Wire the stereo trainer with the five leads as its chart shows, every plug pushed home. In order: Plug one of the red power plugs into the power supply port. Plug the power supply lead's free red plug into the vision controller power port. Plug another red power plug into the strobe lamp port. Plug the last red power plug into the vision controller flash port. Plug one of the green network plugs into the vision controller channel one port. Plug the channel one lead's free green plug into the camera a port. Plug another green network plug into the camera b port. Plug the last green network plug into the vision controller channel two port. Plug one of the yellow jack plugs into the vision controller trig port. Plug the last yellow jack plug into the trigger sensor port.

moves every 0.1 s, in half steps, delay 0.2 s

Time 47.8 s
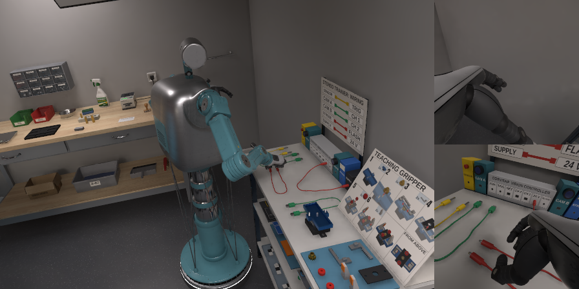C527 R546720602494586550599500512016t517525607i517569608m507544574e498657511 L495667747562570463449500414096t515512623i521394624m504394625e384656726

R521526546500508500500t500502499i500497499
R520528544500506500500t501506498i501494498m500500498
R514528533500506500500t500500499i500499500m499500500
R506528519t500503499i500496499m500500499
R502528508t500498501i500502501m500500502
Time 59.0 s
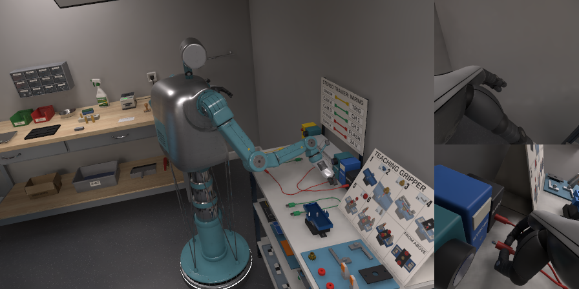C527 R609725562537591519512515402001t519535606i519557607m506545562e518678552 L495667747562570463449500414096t515512623i521394624m504394625e384656727

R515500503
R513498502
R511500503
R510498501
R509500500t502510495i502491494
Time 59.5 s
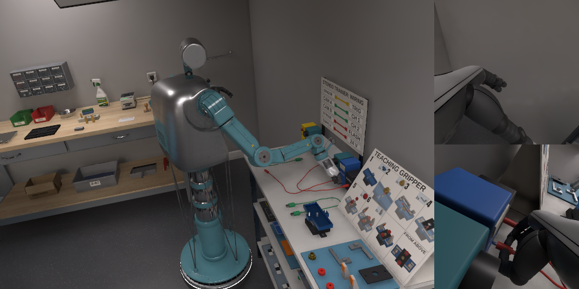C527 R613725563532593519512516402001t518535606i519557607m506545562e525675556 L495667747562570463449500414096t515512623i521394624m504394625e384656727

Rt502512494i502489493
Rt503514493i502487492
Rt503516491i502485490
Rt503518489i502483488
Rt504519489
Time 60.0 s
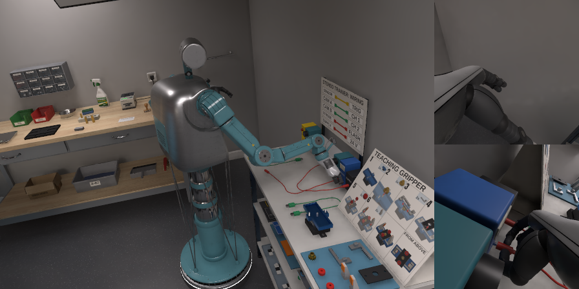C527 R614725563532593519513516402001t517535606i519557607m506545562e526675557 L494667747562570463449500414096t515512623i521394624m504394625e384656727

R504500500t504521487i504481486
R510498501t505523485i505479484
R516498505t504525484i505478483
R522496506t505525484
R522496506
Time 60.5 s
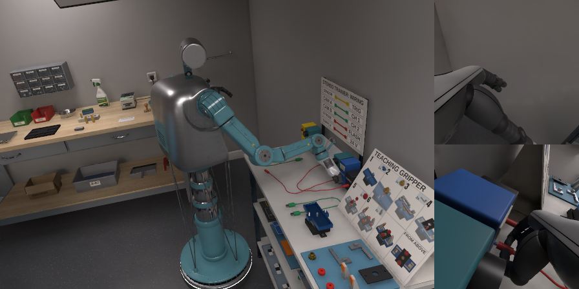C527 R614725564532593519512515402001t518535605i519557607m506545562e526674558 L494667747562570463449500414096t515512623i521394624m504394625e384656727

R522494506499500498500i506477483
R522494506t505523484
R516494505
hold
hold
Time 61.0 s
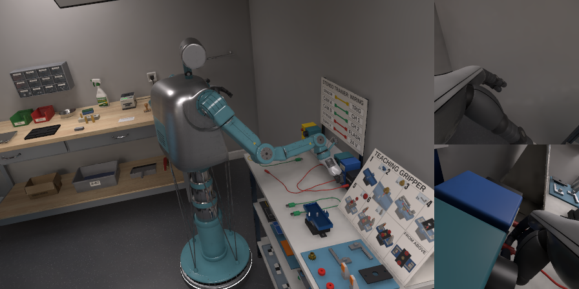C527 R616725564531593518512515402000t516537605i518557608m506545562e528673559 L494667747562570463449500414096t515512623i521394624m504394625e384656727

R510496501
R503496501e499498489
R497498499
R494498497
R494498497
hold
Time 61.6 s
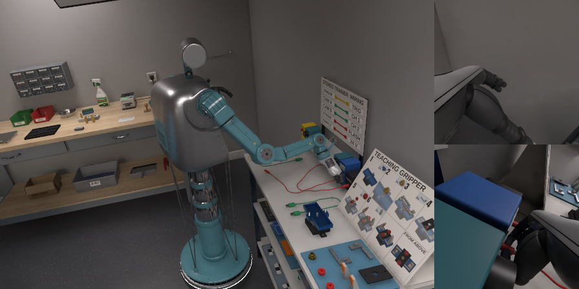C527 R616725564532593518512515402000t517537606i518557608m506545562e527674557 L495667747562570463449500414096t515512623i521394624m504394625e384656726

hold
R500498500
R504498500t502519488i504482487
Rt501507496i502493496
Rt500499500i500501500
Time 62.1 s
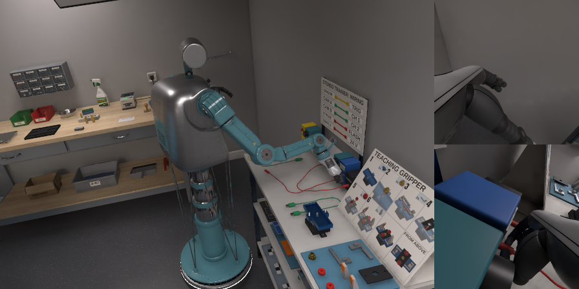C527 R616725564532593518512515402000t517536606i518557608m506545562e527674557 L495667747562570463449500414096t515512623i521394624m504394625e384656726

hold
Rt500498500i499502500
Rt501498500i500502500
Rt501494500i499506500m500499502
Rt501492500i499508499m500499505
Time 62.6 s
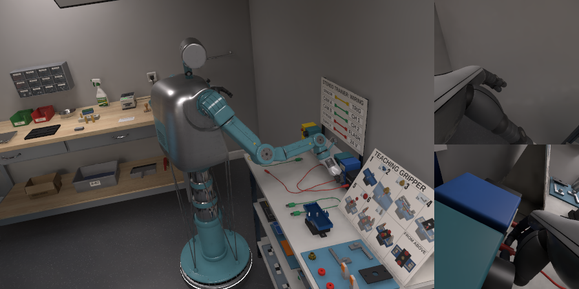C527 R616725564532593518512515402003t517534606i518559608m506545562e528673558 L495667747562570463449500414096t515512623i521394624m504394625e384656726

Rt500495500i499506499m500499506
Ri500502499m500500506
R497498499t500501500m500500506
R487490498m500500505
R477480497m500499504
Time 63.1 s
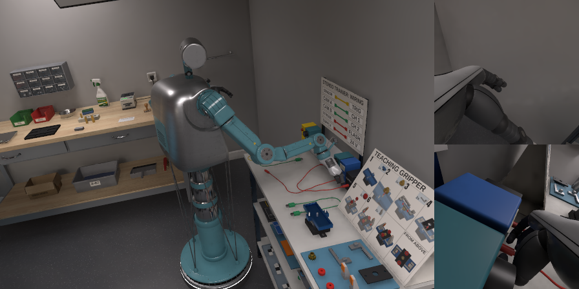C527 R616725564532593518512515402013t517527606i517566607m506544568e528673558 L495667747562570463449500414096t515512623i521394624m504394625e384656726

R472474495
R469470494m500500501
R469470494
R472474495
R483486498
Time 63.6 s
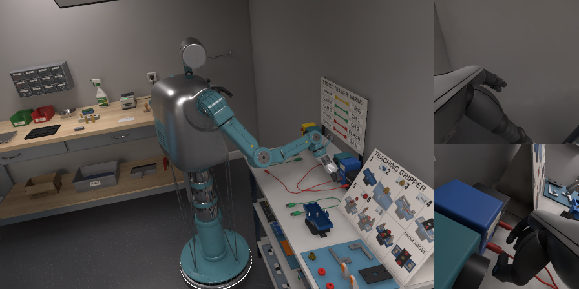C527 R610719563532593518512515402011t517528606i518566607m506543574e522676552 L495667747562570463449500414096t515512623i521394624m504394625e384656726

hold
R500500500
hold
hold
R490500503502492499500
R480502509502484499500
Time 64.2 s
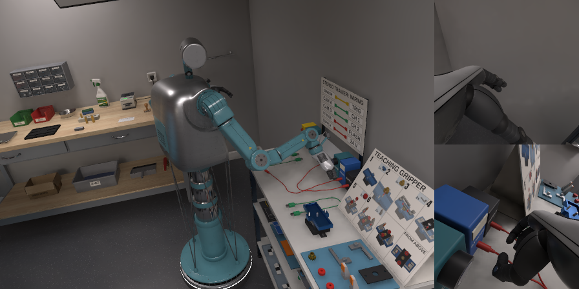C527 R607716562532593518512515402011t517528606i518566607m506544574e521676551 L495667747562570463449500414096t515512623i521394624m504394625e384656726

R470502512501476497500
R463502516502470495500
R458504519502464495500e451502449
R456504520503462496500
R453504519503462496500
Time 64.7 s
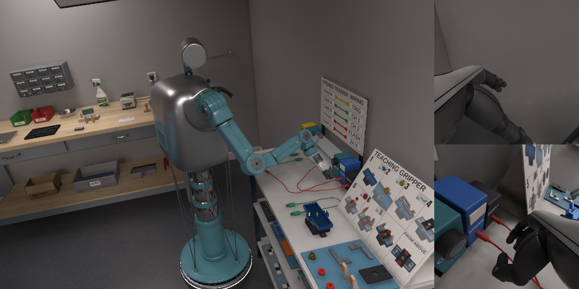C527 R601716565531592524528515405011t517528606i518566607m506544574e514678545 L495667747562570463449500414096t515512623i521394624m504394625e384656726

R453504519504462495500
R454504521504462495500
R456502520502464495500
R454504521502464495500
R454504521503462496500e469474453
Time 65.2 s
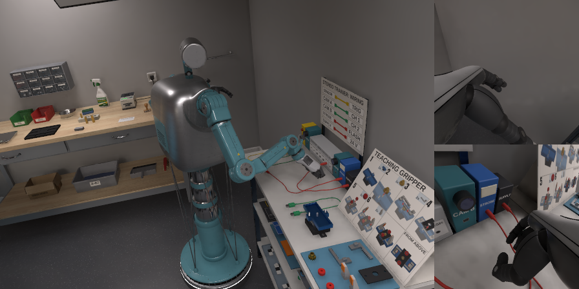C527 R589717571524590536560515421011t517528606i518566607m506544574e501676532 L495667747562570463449500414096t515512623i521394624m504394625e384656726

R456504520503462496500e474470453
R456502520504462495500
R454502521504462495500
R454502521503462496500
R455504523503462496500
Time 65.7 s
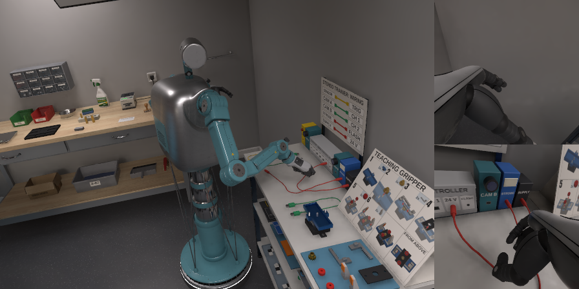C527 R575718578514588545585513449011t517528606i518566607m506544574e491669519 L495667747562570463449500414096t515512623i521394624m504394625e384656727

R457504522504464495500
R456504520504464495500
R454502521503462496500
R455502523502462495500e514456472
R457504522502462495500e518458474
